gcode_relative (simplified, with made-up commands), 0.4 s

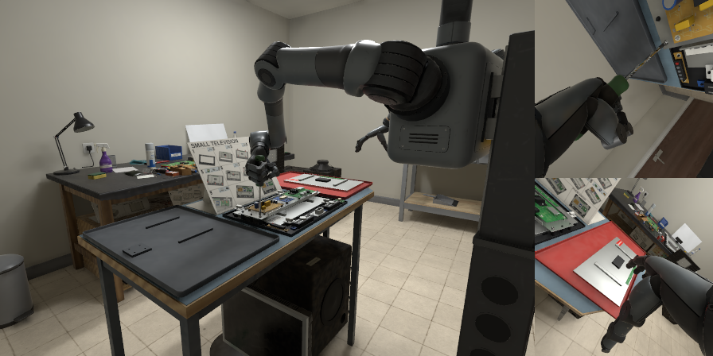R 469 -515 183, 0 0 -100, 98 21 0, 96, tips 17 -26 116, 31 121 114, 6 122 115, -20 122 111. L 444 195 174, -97 9 -23, -17 -91 38, 0, tips 23 -35 94, 25 -44 67, 6 -41 67, -13 -38 60. Base. Camera -163 804 370, 70 -68 -22, -70 -72 -1

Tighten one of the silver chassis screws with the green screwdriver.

T2 G91 G1 X1.0 Y1.5 Z-2.4 A0.0 B0.0 C-1.5 S0.0
